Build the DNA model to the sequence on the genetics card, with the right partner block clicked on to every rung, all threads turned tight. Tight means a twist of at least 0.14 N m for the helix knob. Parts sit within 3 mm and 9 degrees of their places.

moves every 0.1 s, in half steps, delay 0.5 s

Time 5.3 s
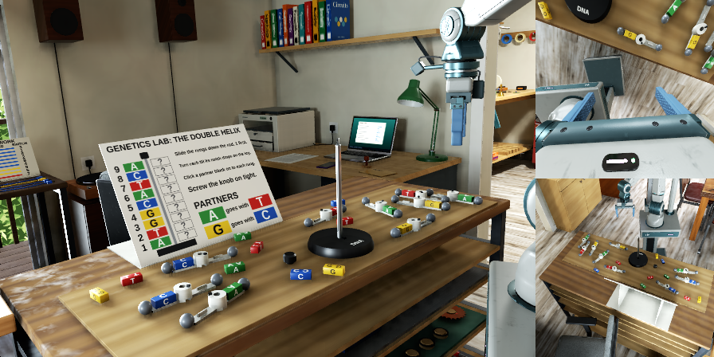C512 R600540497500600500543500591110e624457416

hold
R500494500
R500482500e500482500
R500466500e500464500
R500452500e500454500
R500446500e502456498
R500450500e502458500
R500458500e500458500
R500462500e498458500
R500468500e496458503
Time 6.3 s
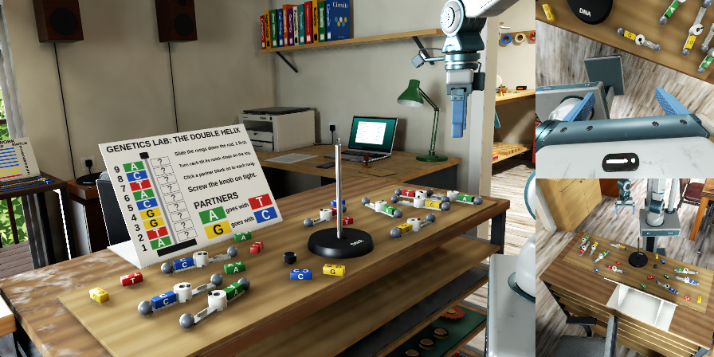C512 R600533497500600500543500591110e625451415

Re499470504
hold
hold
hold
hold
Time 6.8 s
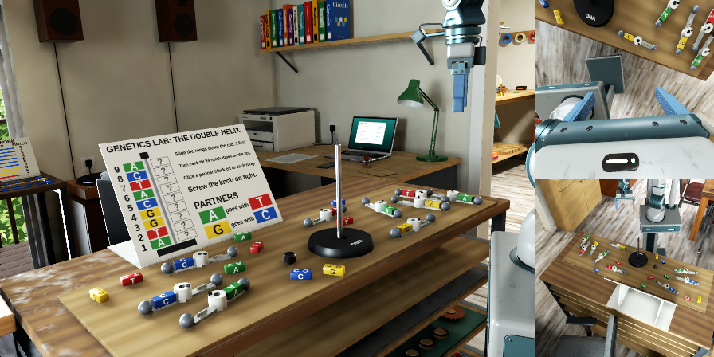C512 R600522497500600500543500591110e625440415

R506508511500502502500
R512520527502504502500
R524540551503508504500
R535558574503510506460
R546572590505514507460
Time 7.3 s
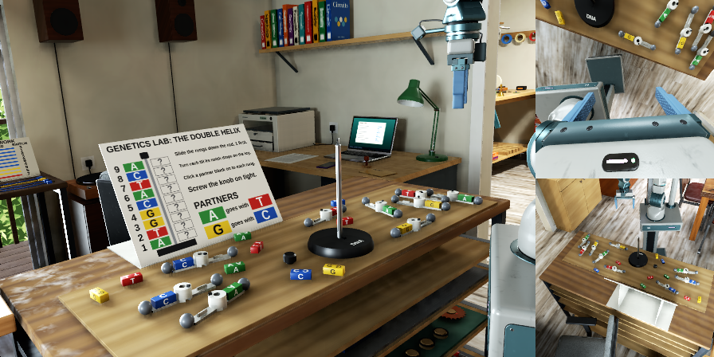C512 R600522497500600500543500590110e625439416

R549580598505516509460
R551582600507516509462
R551582602507516507500
R551580602507516507500
R551580602509516509500
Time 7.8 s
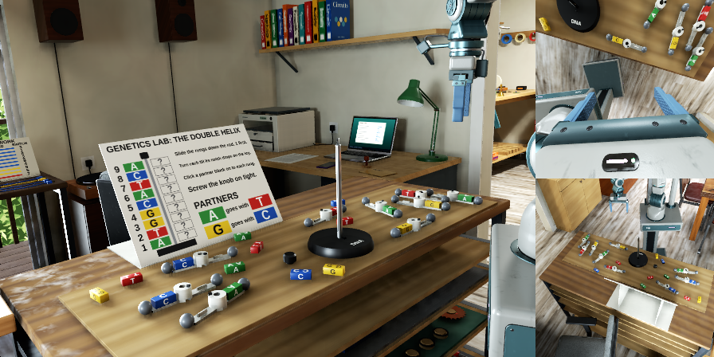C512 R607534512496600502549500587074e614438430

R552580604509514509500
R551582602509514507500
R551582602509516507500
R549580598509516507500
R543570589507514507500
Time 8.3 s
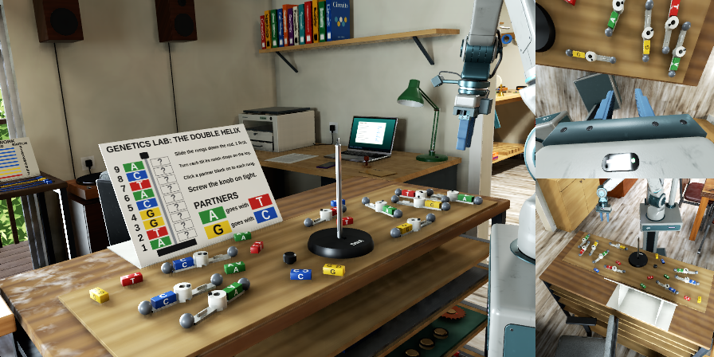C512 R620555538489599508562501579036e603448463

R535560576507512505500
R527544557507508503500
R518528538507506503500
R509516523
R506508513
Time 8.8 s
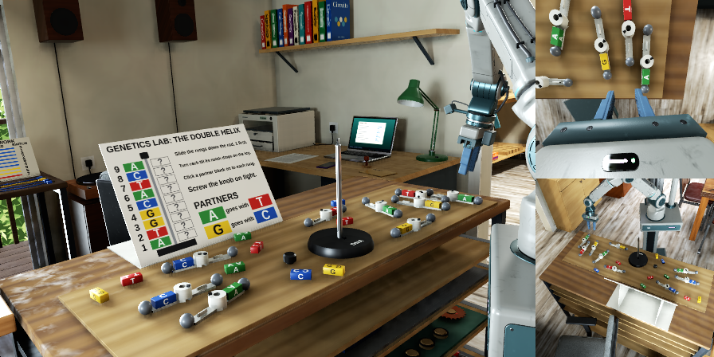C512 R633577563484598515572501570036e609468490

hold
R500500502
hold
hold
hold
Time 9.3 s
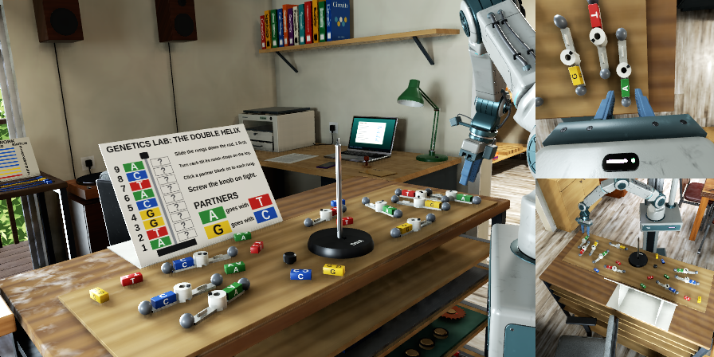C512 R638584573483597519575500566036e614476498

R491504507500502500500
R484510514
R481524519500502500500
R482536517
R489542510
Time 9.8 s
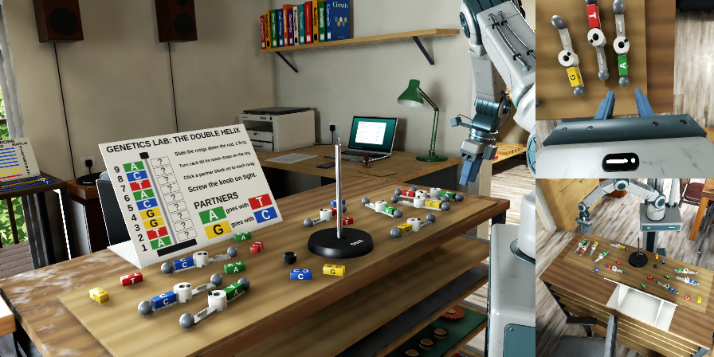C512 R638584573483597519575500566036e614476498

R497538505
R500532500
R500522500
hold
R500502500
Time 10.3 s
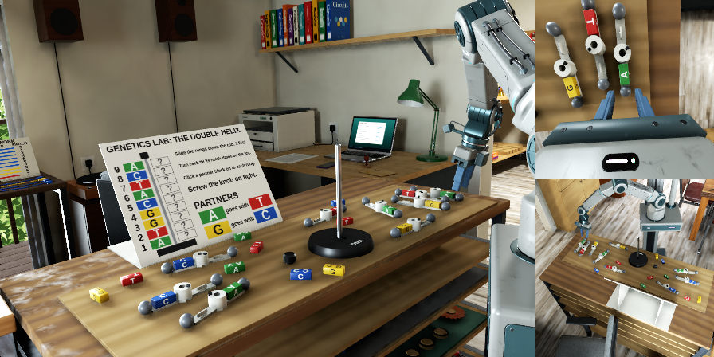C512 R634591577483597519576500565036e613482501

hold
R500500500500500500464
hold
hold
hold
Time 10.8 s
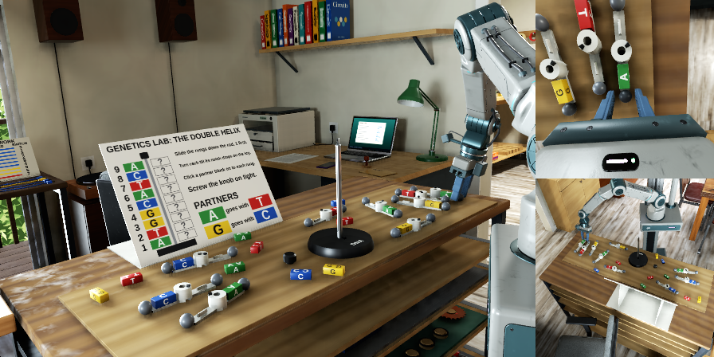C512 R634596577483597520576500565036e614484503

hold
hold
R500500498500500500515
R500500498500500500514
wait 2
R500496500
R500490500
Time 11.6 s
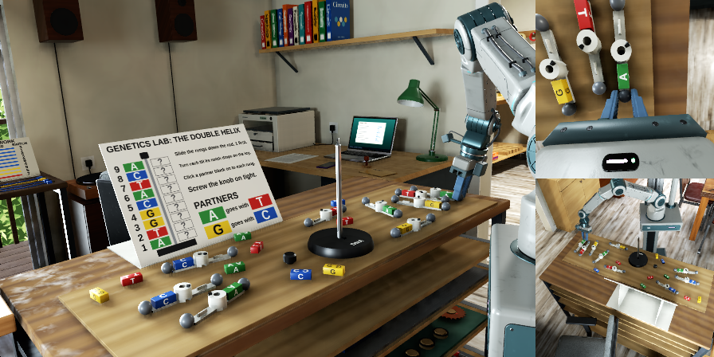C512 R634596577483597520576500565033e614484503

R500478500
R500464500
R500458500
R500458500
R500468498
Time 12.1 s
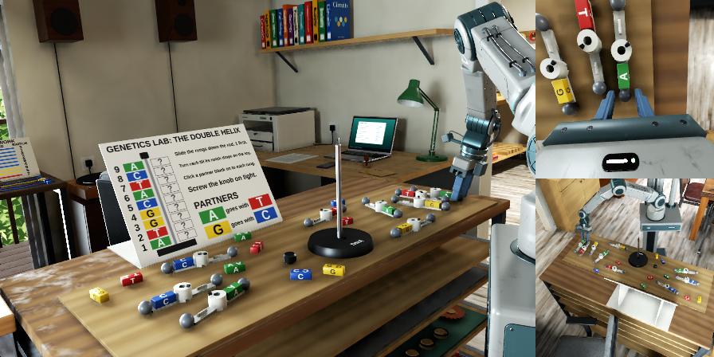C512 R634595577483597520576500565036e614484503

R500478500
R500488500
hold
hold
hold
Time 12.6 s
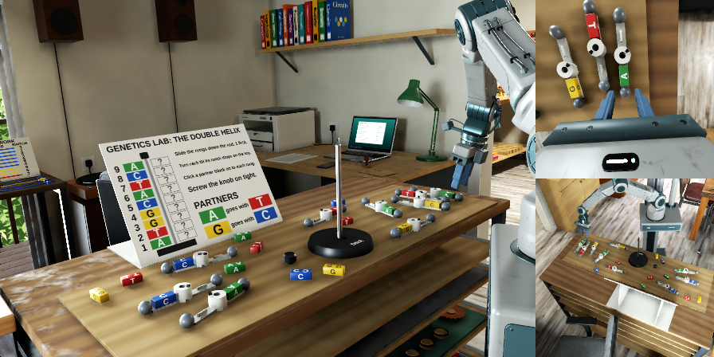C512 R634586577483597520576500565036e613479499

R490500512500502500496
R481500523
R475502526
R479500523
R486498516
R493500509
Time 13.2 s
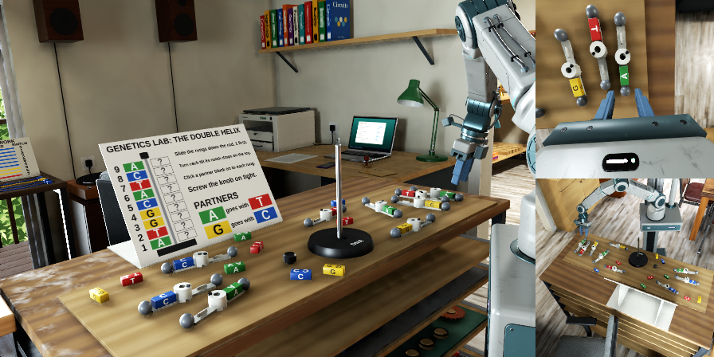C512 R633584577483597520576500565035e612478499

hold
hold
hold
R500514502
R500530502e498520512
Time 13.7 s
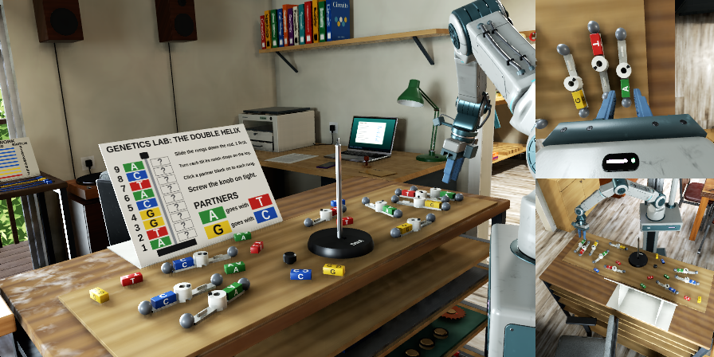C512 R629585583484597520576500564032e610482501

R500546502
R500550500
R500542500
R500528500
R498514500
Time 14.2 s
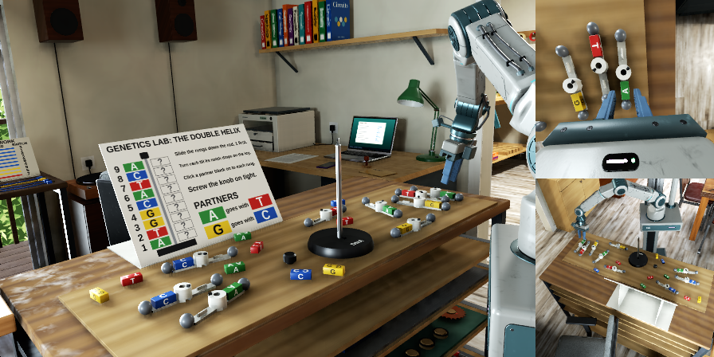C512 R628588583483597520576500564032e610484502

hold
hold
R500498500500500500468
hold
hold
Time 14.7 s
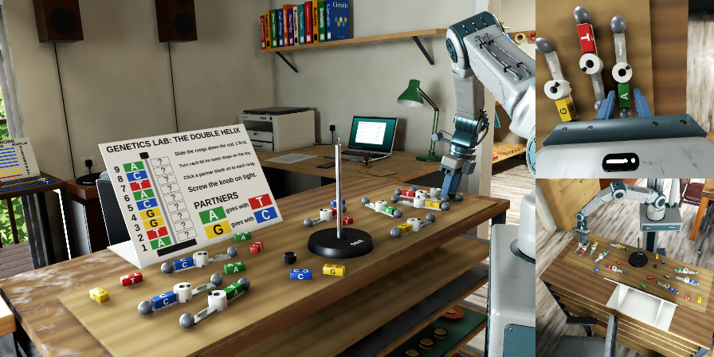C512 R628597583483597520576500564032e610488505

R500500500
hold
hold
R500482500
R495464497500502502500
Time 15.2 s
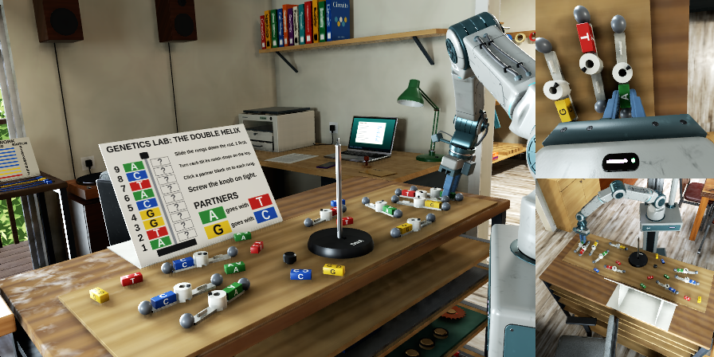C512 R628597583483597520576500564017e610488505

R479446483500510502500
R457438468500518500500
R426438448500528500500
R403444433500538500500e413428428
R394448425498544500500e405434417
R392448423498544500500e408442410
R392446423498542500500e413448404
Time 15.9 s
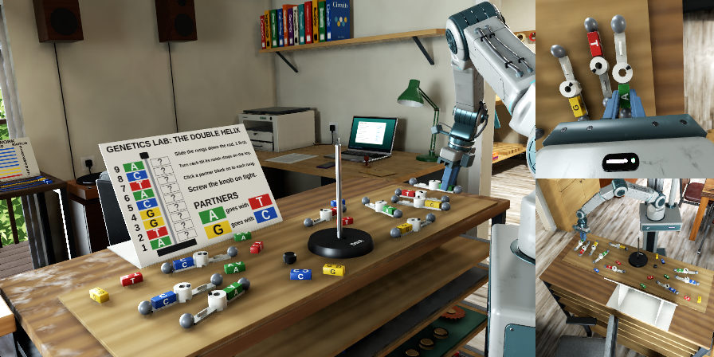C512 R624587580484596521581500559017e606480500

R394444425498542500500e416458399
R394444425498544500500e420468396
R394442425500544500500e424476392
R394442425500544500500e427484391
R392442427498542500500e434496392
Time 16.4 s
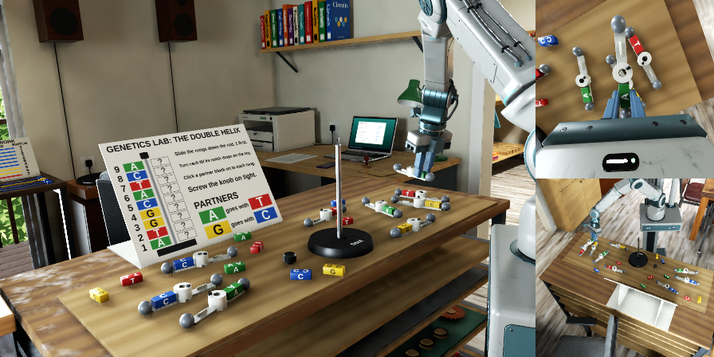C512 R597572561493597525597500526017e584463478

R392442427498542500500e438506396
R394442427500544500500e441512398
R394442425500544500500e446518405
R394442427498542500500e449526413
R392442427498542500500e454532422
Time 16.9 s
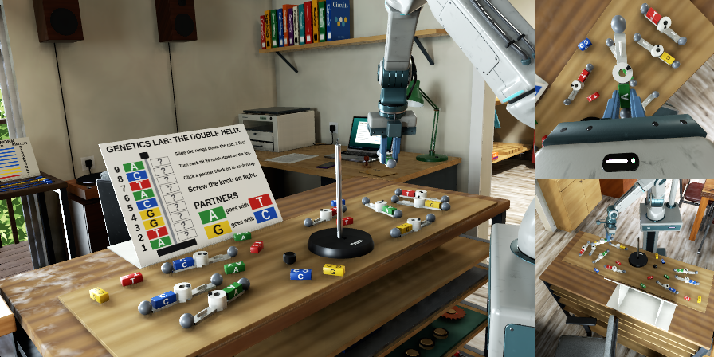C512 R570557541503597526599500486017e565457449

R394442427500542498500
R401444430500540498500
R410450438500536500500
R433462453498528500500
R453474467498520500500
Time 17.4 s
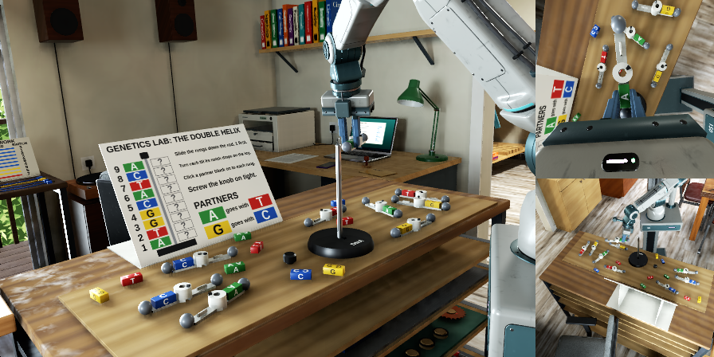C512 R542542522512597523586501449017e551462425

R469482480500512500500
R478488487500508500500
R489494494
R496498499
hold
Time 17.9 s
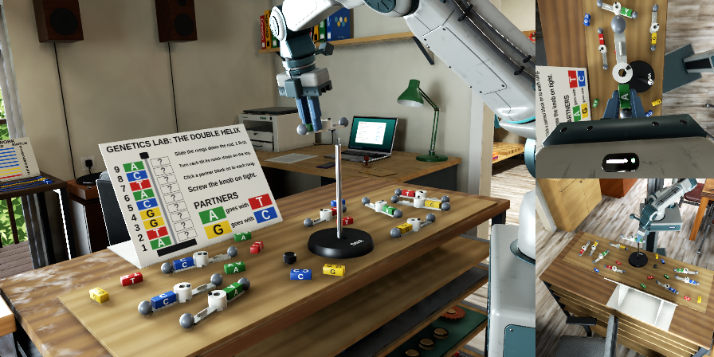C512 R522530507519597518568500427017e545468416

hold
hold
R509500493
R520502483500500498500
R526502474
R530504469
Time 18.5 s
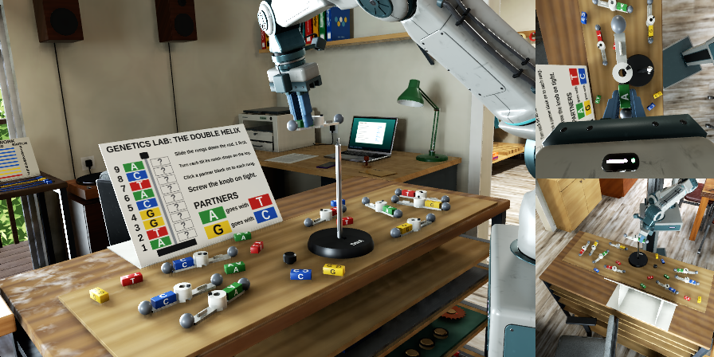C512 R519529505519597517565500424017e544469415

R532506469e517490463
R530506469
R523512476
R516518484
R509522493
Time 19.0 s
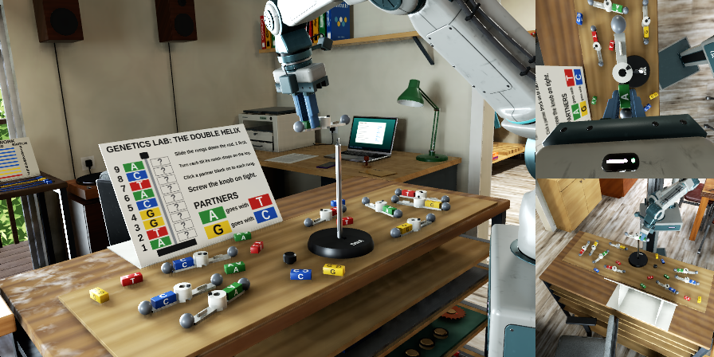C512 R524529500520597517565500424017e547466410

R502524498
R498526500
R500526502
R500524500
R500520500
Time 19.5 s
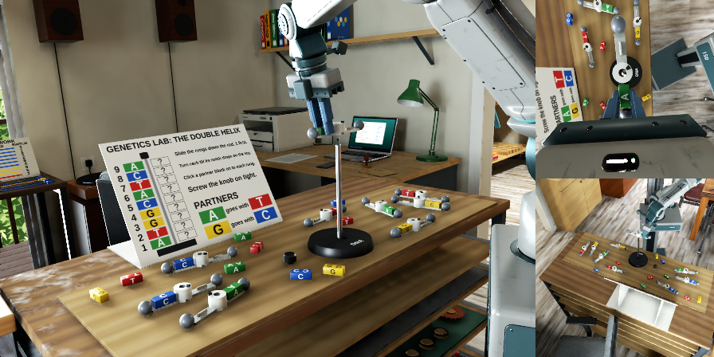C512 R529533495520596517565500424017e550465404

R500512500
hold
hold
hold
R500516500
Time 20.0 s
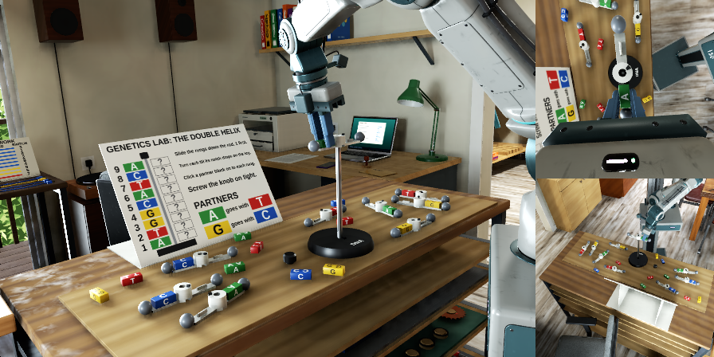C512 R529540495520596517565500424017e548467404

R500540500
R498570500
R498592500e466536503
R498606500
R498610500
R496608501
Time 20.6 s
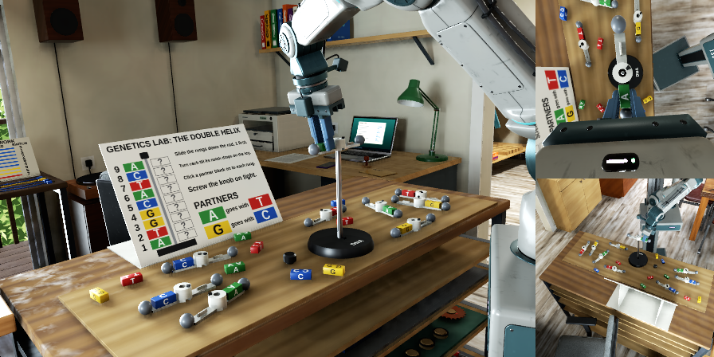C512 R529543495520597517565500424017e547468404

R496606501
R496592501
R496574501
R496552501e481528507
R496536501
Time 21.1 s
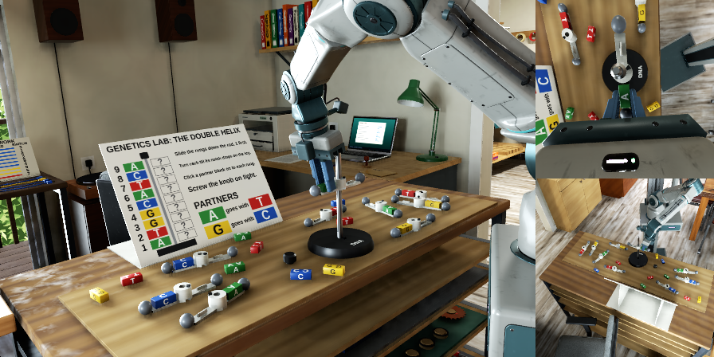C512 R529568495520596517565500424017e537478407

R496524501
R496516501
hold
hold
R500500500500500500500
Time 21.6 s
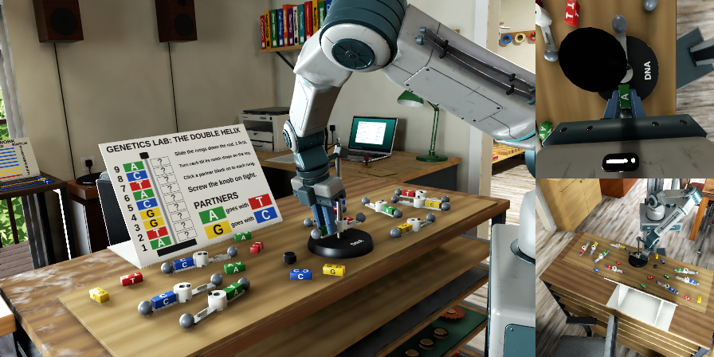C512 R530589495521596517565499424017e531487411

hold
hold
hold
hold
hold
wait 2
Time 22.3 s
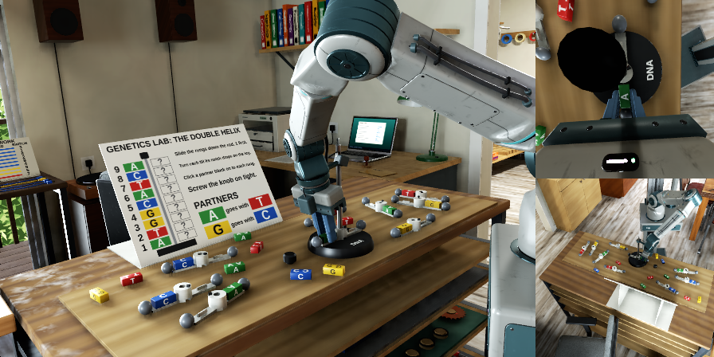C512 R530591495521596517565500424017e531488412

R500500500500500500519
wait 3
R500494500
R493484497
R485472492500498502500
R475460492500494502500
R459454496500488500500
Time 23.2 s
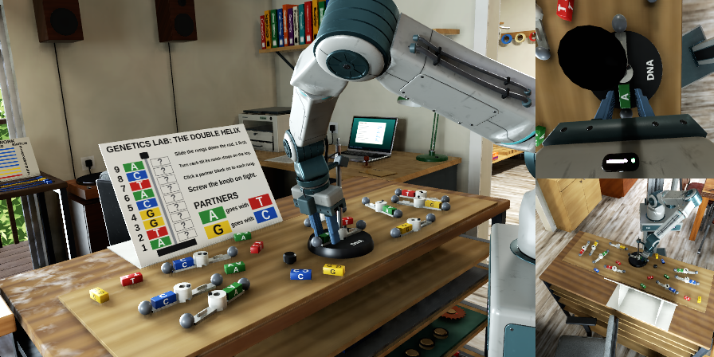C512 R530592495521596517565500424036e531488412

R432468508500474500500
R408488520500462500500
R393502526500454500500e481526525
R388508524500452500500
R402510520502458500500
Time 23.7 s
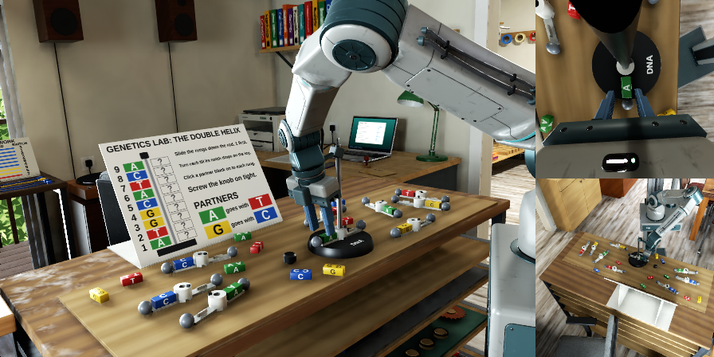C512 R524584494519597518568500427036e533485409

R421508516500466502500
R445506512500476502500
R463502509500484502500
R478502503500490500500
R488502502500494500500
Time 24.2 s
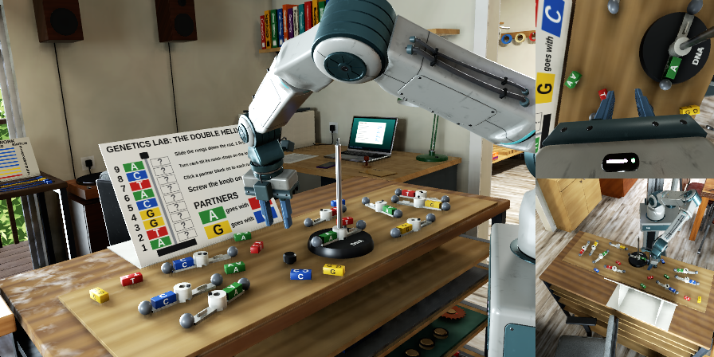C512 R498584499512596524590499457036e529490415

hold
hold
hold
R502514500
R504532499
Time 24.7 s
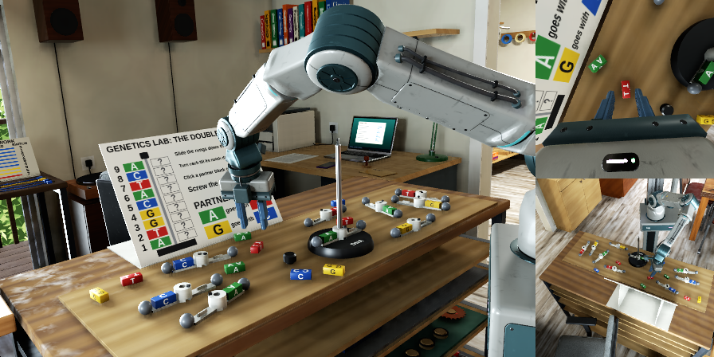C512 R488585501508597525596500471036e528493418

R504548499
R502552500
R500542500
R500530500
R500514500500502502500
hold
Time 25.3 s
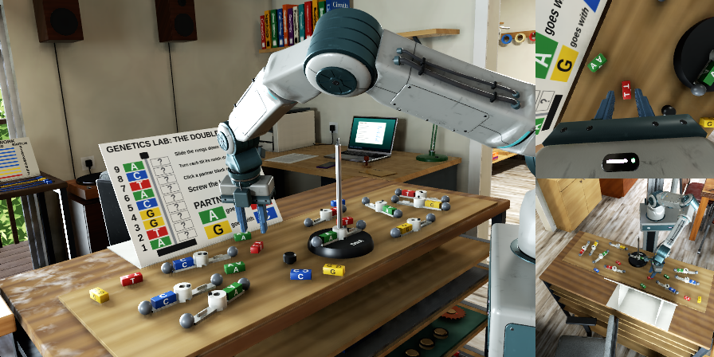C512 R489589501508597525596500471036e527495419

R500500500500500500500
hold
R500500500500500500464
hold
hold
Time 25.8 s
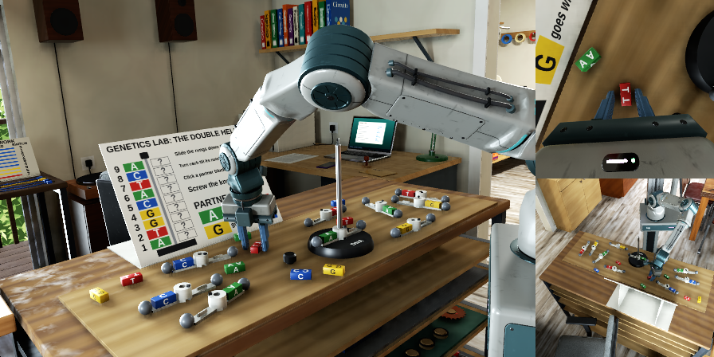C512 R489597501507597525595500470036e525499420

hold
hold
hold
R502482502e501496494
R501466504500496500500
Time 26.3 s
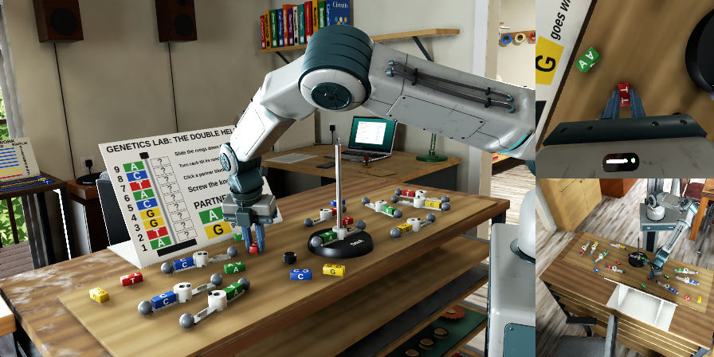C512 R489597501507597525596500470017e525499420

R503454518500478500500
R506452538500458500500
R511464563500432500500
R516480579500412500500
R520490584500402500500
R526492581502400500500
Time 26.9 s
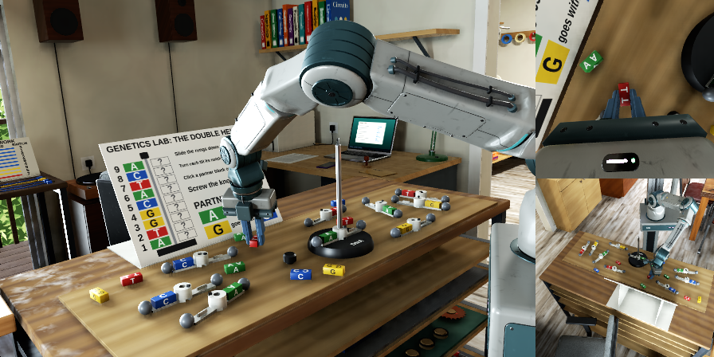C512 R489592502506597525597500477017e527495420

R539490571502398500500e567458615
R551490561500398500500
R569490544500398500500
R585490528500400500500
R599492502500404500500
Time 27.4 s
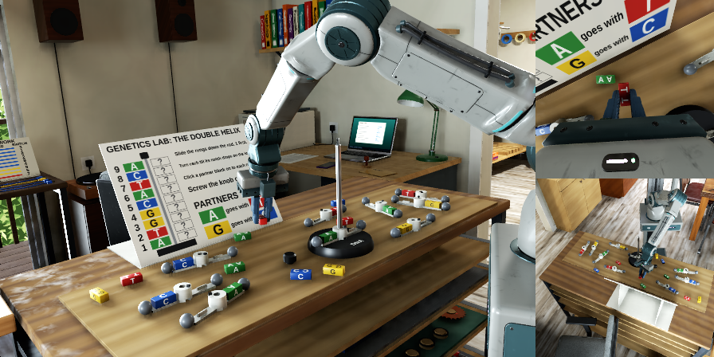C512 R493586521487597522586500551017e538480445

R608494480500408500500
R611494455500414498500
R606494438500420498500
R592496426500430498500e555460490
R578498426500442498500e542466482
